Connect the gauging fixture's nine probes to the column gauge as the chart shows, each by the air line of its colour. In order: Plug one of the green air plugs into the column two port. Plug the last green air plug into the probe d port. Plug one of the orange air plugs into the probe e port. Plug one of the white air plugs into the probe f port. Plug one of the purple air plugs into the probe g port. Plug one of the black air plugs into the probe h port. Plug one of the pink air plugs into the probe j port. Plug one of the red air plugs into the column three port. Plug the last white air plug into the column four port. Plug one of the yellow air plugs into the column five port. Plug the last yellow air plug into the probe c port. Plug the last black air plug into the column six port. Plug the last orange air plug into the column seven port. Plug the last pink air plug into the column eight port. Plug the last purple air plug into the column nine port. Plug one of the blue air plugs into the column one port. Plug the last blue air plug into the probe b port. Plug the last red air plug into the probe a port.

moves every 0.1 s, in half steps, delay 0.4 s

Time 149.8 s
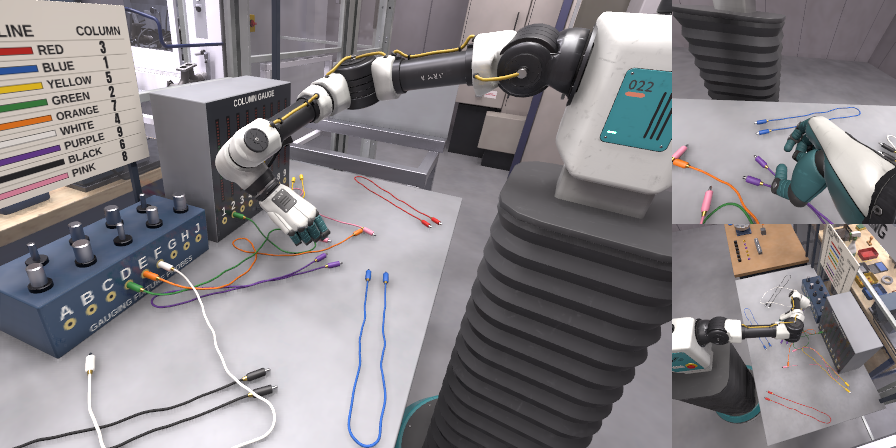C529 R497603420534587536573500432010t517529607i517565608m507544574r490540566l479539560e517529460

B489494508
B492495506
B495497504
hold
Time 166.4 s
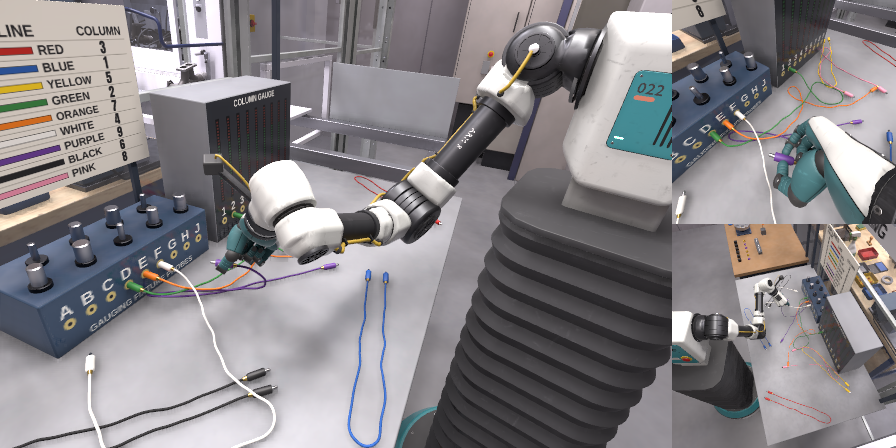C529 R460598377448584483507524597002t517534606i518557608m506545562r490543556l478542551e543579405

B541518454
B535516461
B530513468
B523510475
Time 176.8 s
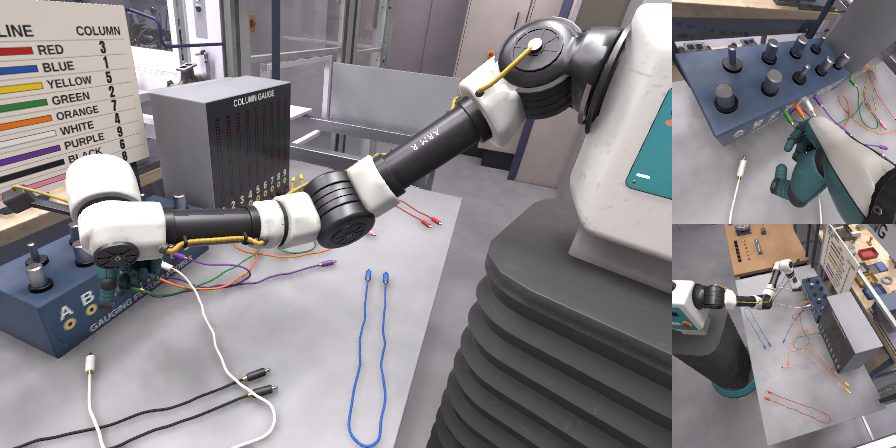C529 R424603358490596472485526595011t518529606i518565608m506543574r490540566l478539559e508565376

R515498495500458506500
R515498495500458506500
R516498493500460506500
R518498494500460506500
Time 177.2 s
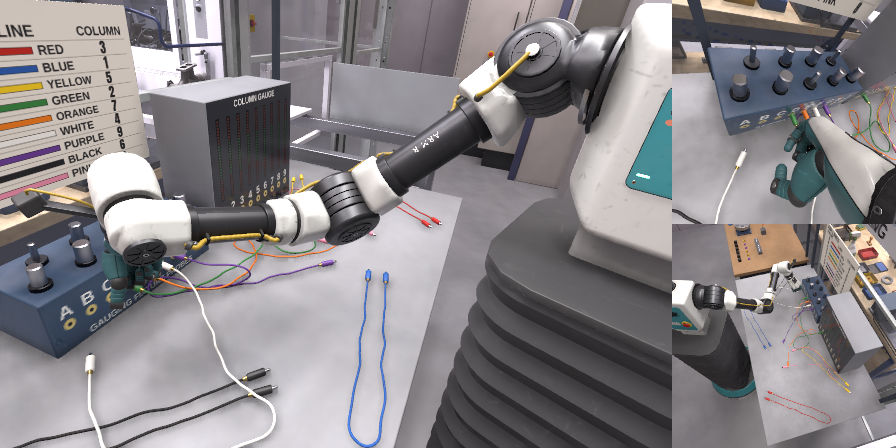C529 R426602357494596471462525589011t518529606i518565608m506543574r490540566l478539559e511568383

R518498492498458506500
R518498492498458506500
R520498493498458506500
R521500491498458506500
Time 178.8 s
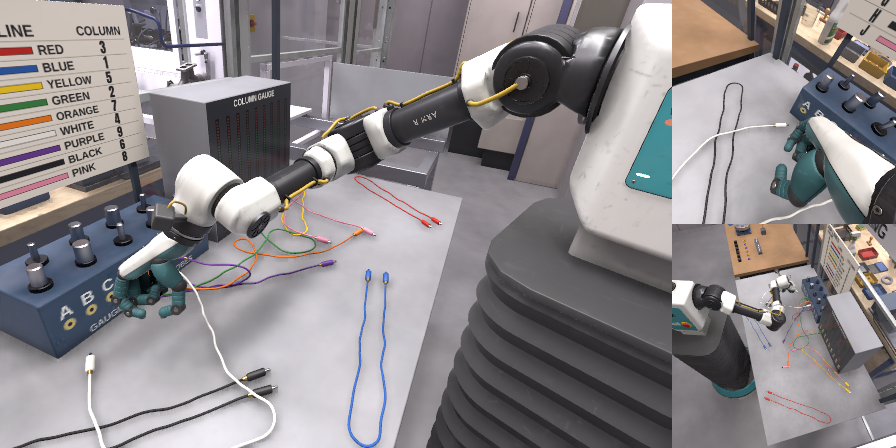C529 R441605352514594470401515501011t518529606i517565608m506543574r490540566l478539559e517551424

R524504488493458501500
R524504488493458501500
R524502488493458501500
R524502488496460500500
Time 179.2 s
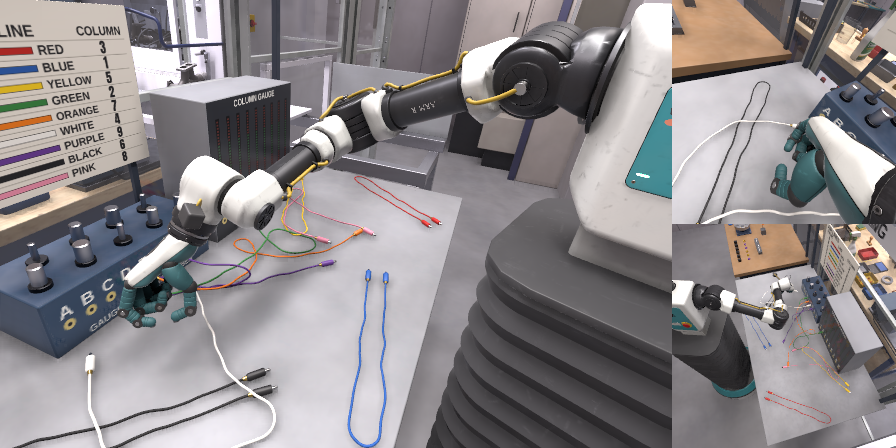C529 R446606350521594472405513473011t518529606i517565608m506543574r490540566l478539559e515542428

R524504488494460500500
R525504486494458500500
R524504488494458498500
R524504488496458498500
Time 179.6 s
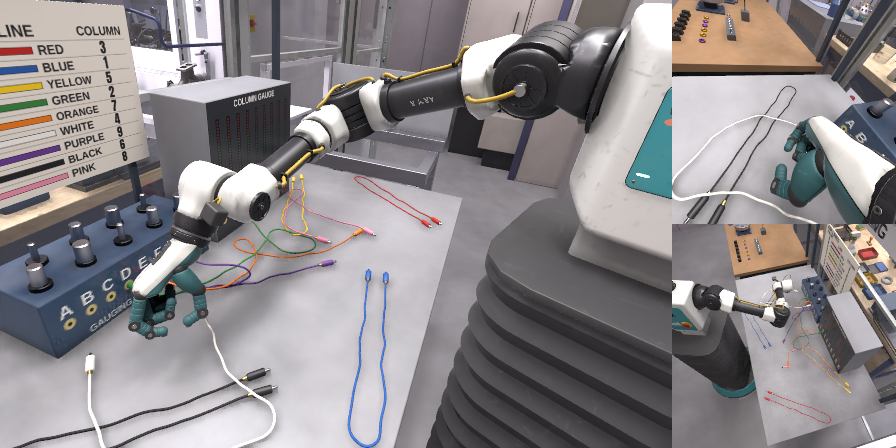C529 R451607348528593475416510447011t518529606i517565608m506543574r490540566l478539559e514538429

R523504490494458498500
R522504489494458498500
R522504489494458498500
R522506489494458498500
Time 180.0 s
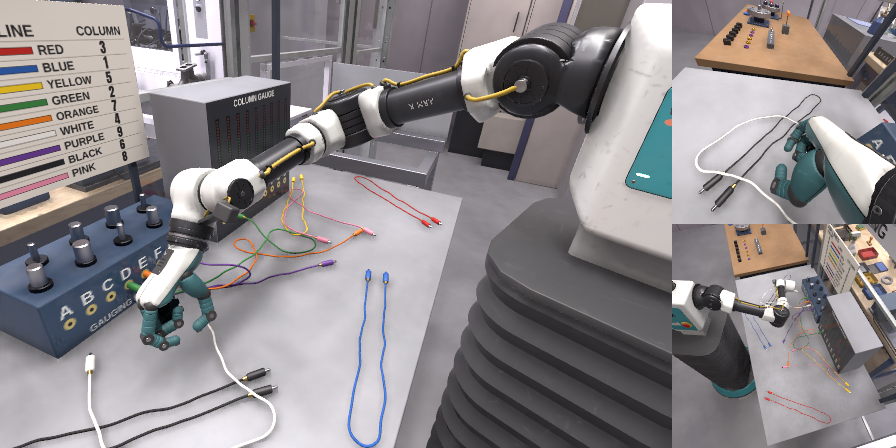C529 R456608346534592480434508426011t518529606i517565608m506543574r490540566l478539559e513542426

R521506491496458498500
R518506492497458497500
R518506492497458497500
R518506492496458494500
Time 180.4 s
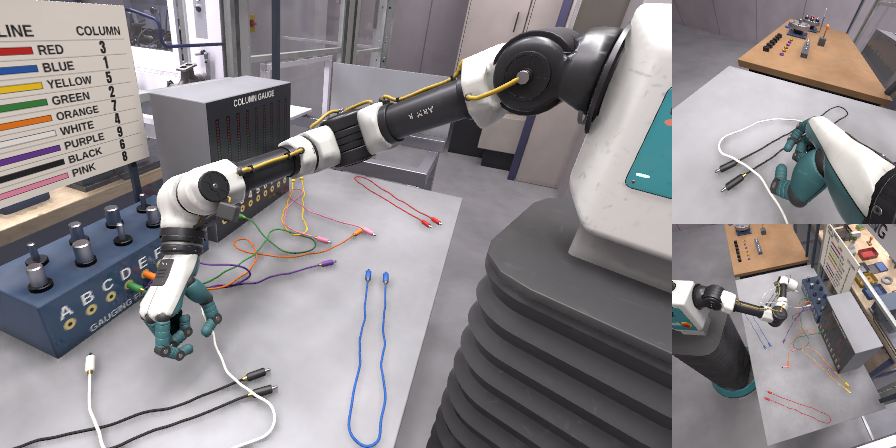C529 R460609344541590487457506410011t518529606i517565608m506543574r490540566l478539559e513550420

R518506494498458495500
R516506493498458495500
R516508493498458495500
R518508494498460495500
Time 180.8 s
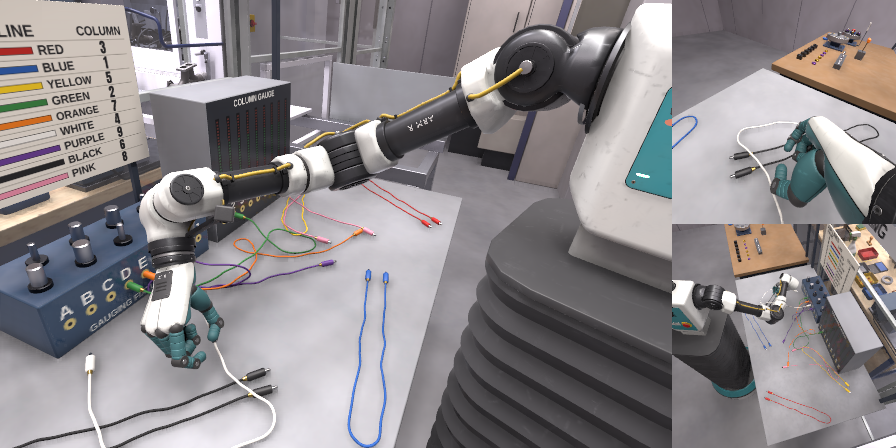C529 R464611343545589497485504401011t518529606i517565608m506543574r490540566l478539559e512558409

R519512497499466497500
R518514499499472497500
R515514500
R513510501
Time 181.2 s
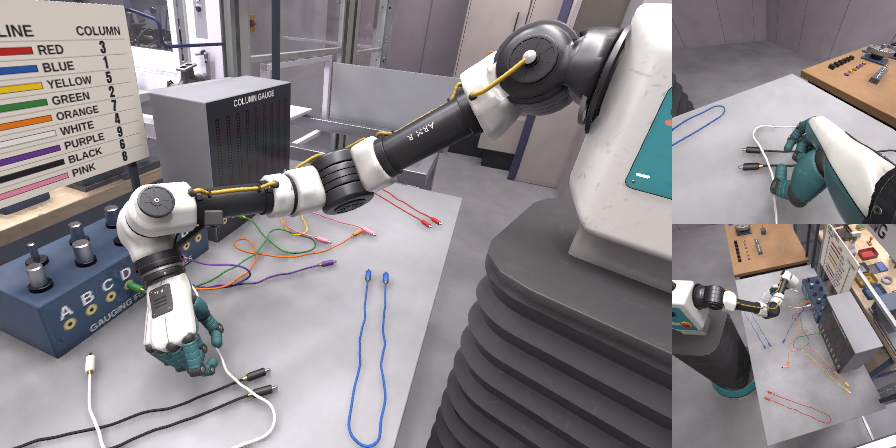C529 R466613343548588508513501401011t518529606i517565608m506543574r490540566l478539559e509563395

hold
hold
hold
R516506504500490500500
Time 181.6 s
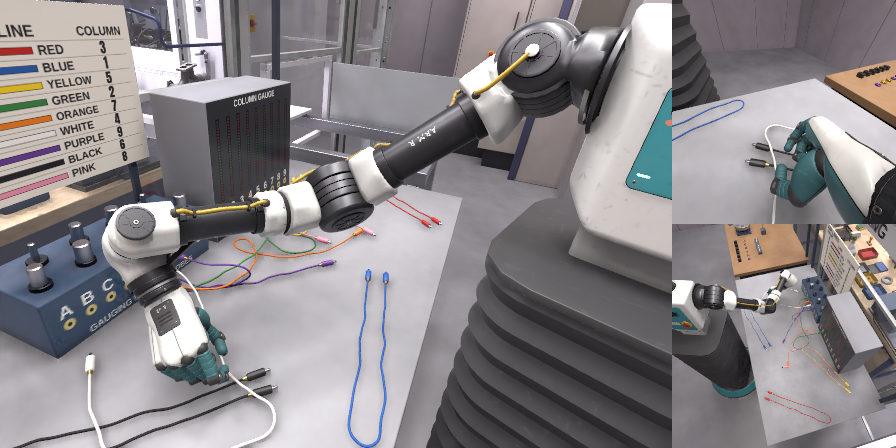C529 R469616342547587516532499405011t518529606i517565608m506543574r490540566l478539559e509564386

R526514511500482500500
R535520514500476500500
R533520516502476501500
R537526515500474500500
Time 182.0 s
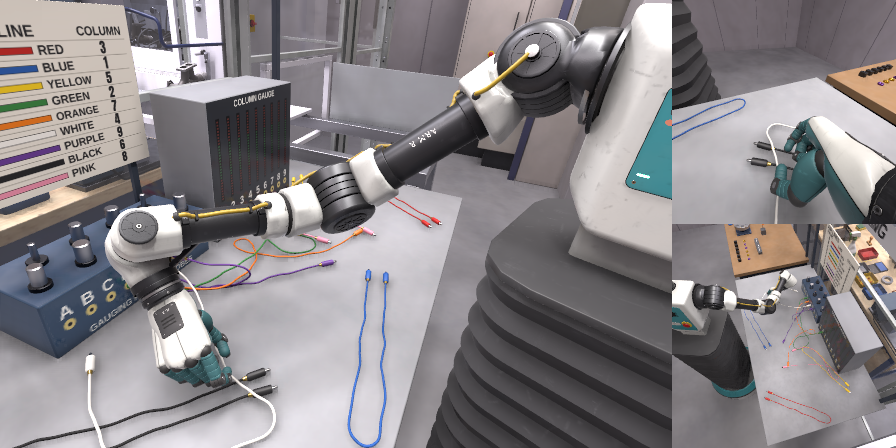C529 R470617343547587516532500405011t518529606i517565608m506543574r490540566l478539559e509565387

R538532513500474500500
R529532510500482500500
R516526504
R508520501502498501500
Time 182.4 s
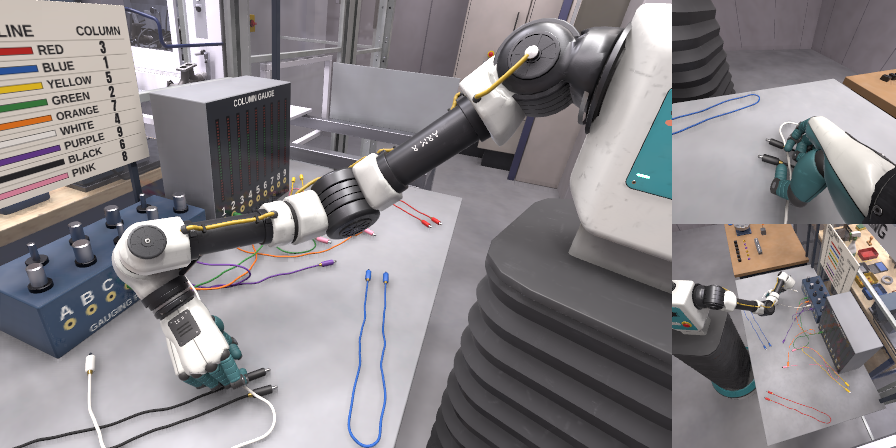C529 R475621345545587522545500411011t518529606i517565608m506543574r490540566l478539559e512568386

R511522500
Ri499503503
Ri498504504
R510520502i498505505
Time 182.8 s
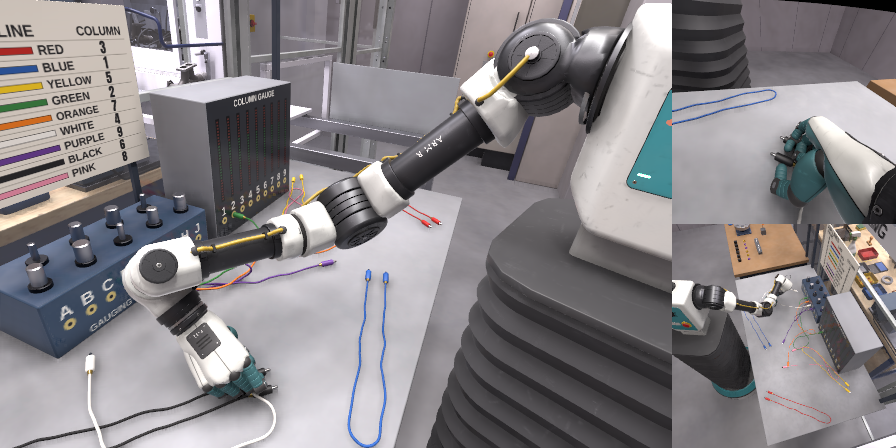C529 R480626347542587527556499417010t518529606i518564606m506543574r490540566l478539559e514570384

Ri498506505
Ri497506505
R510518502t500505500i499499503
R512514498
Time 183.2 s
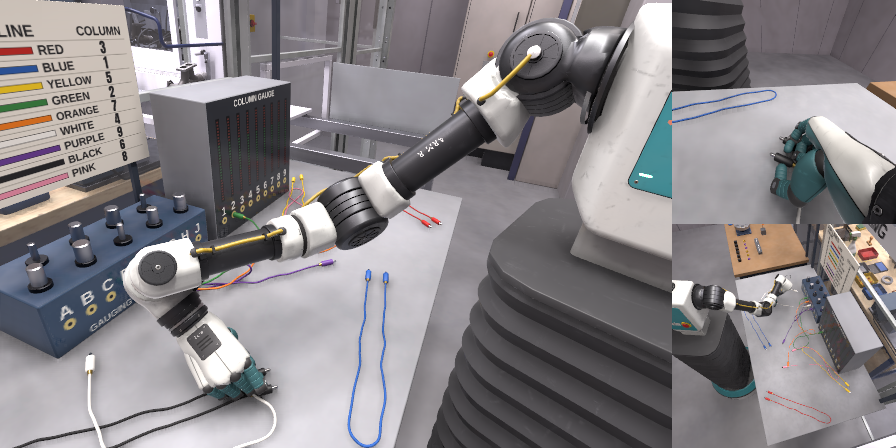C529 R480627347542587526556497417009t518529606i519561605m506543574r490540566l478539559e514570383

R512512498i500498502
Rt500503500i500498502
R507510503t500503500i500498502
hold
R507508503t500501498i499503502
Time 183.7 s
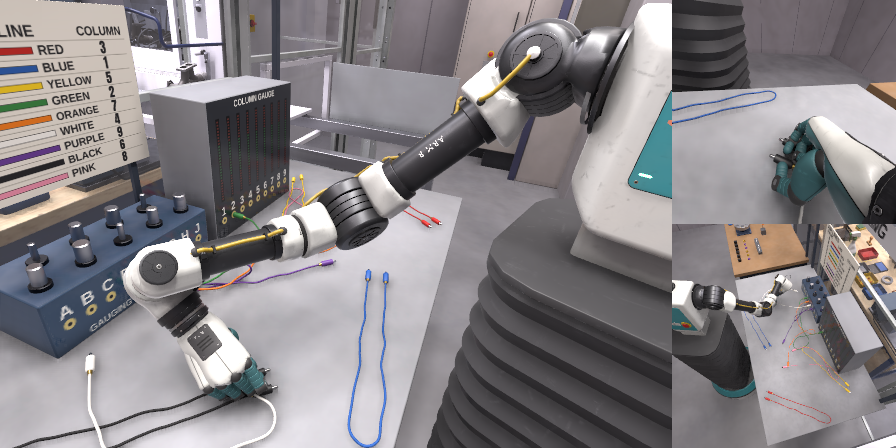C529 R480627346542587526556497417003t518533606i519559606m506543574r490540566l478539559e514570383

R508506501t500503497i499501501m500500498r500500498l501500499
R512504503t501506497i500499501m500500497r500500497l501500497
R517504507m500500497
R529502518t500505498i500499501m500500497r500500497
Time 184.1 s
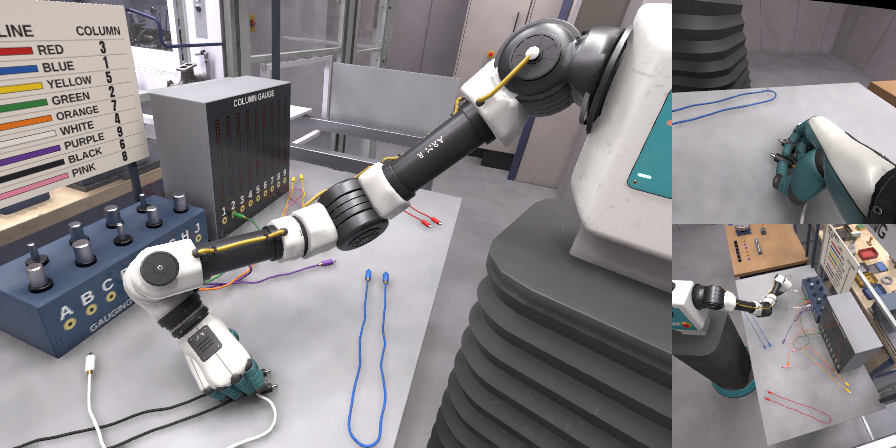C529 R480627346542587527556499417000t518534607i520554604m506543574r490540566l478539559e514571383

R546498530t500506498i500498502m500500497r500500497l500500498
R553488535t500506497i500498501m500500497
R546470530t500505499m500500497r500501498l500501498
R531452519t501505498i501496499r500501498
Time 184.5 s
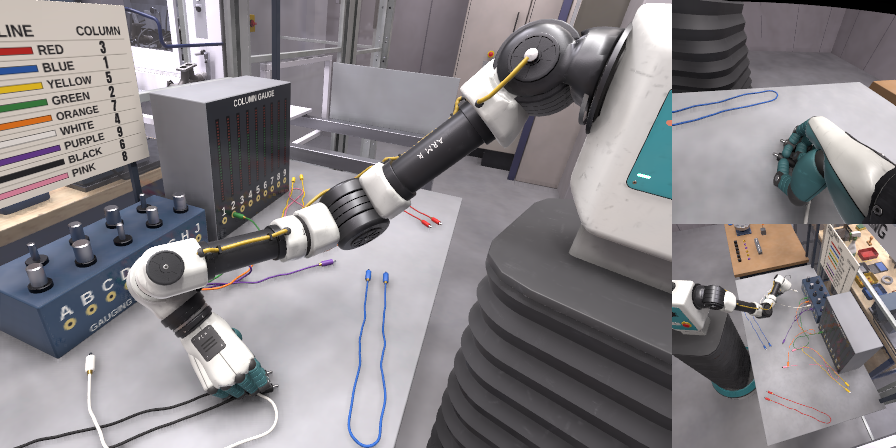C529 R482627347541587527556499417000t518537605i520552603m506543571r490540563l479539557e515571385

R517444507t500502502i500499502m500500506r500500506l500499505
R506454500t500503502m500500507r500500506
R503474499i500498501r500500505
R503490499t501504498i500497499m500500501r500500501l500500501
